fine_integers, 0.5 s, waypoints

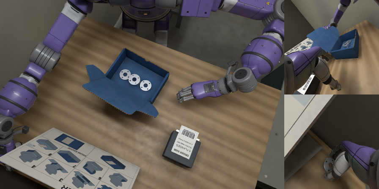R 678 -479 814, 1 0 -100, 99 -15 1, 58, tips 15 10 124, 24 83 125, 6 83 125, -10 40 66. L 389 217 902, 5 -26 -97, -18 95 -26, 89, tips 15 5 124, 21 -99 125, 4 -99 125, -13 -99 122. Base. Camera 672 41 1792, -29 -3 -96, -7 100 -1
67787,-47923,81449,23778,20425,24,5801,1498,997,12428,2378,8309,12511,622,8286,12539,-992,3981,6555,38930,21726,90236,-2920,30765,-4101,8923,1472,520,12413,2097,-9897,12540,371,-9907,12527,-1289,-9939,12161,0,0,0

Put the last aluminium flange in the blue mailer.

67753,-47939,80811,23786,20429,14,5763,1500,1005,12430,2381,8288,12510,620,8443,12502,-993,3979,6563,38938,21723,90232,-2920,30766,-4100,8906,1472,545,12409,2090,-9827,12493,370,-9868,12508,-1287,-9955,12158,2,25,-1
